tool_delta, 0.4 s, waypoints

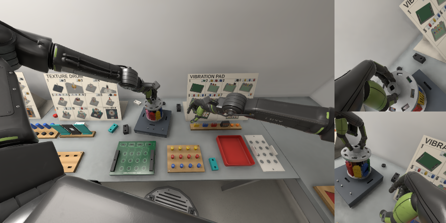R 120 446 361, -41 91 -7, -18 0 98, 28, tips 15 17 124, 15 77 125, 6 43 74, -10 40 66, -21 39 59. L -84 424 458, 7 100 0, -31 2 -95, 19, tips 15 -29 124, 24 -65 125, 6 -62 125, -10 -43 56, -22 -41 51. Base. Camera 610, 0 75 66, 100 0 0

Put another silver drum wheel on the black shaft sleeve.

R500500500t500500500i500500499m500500500r500500500l500500500 L500500502500500500485t503475491i497516494m500510496r500500500l501500500 B500500500
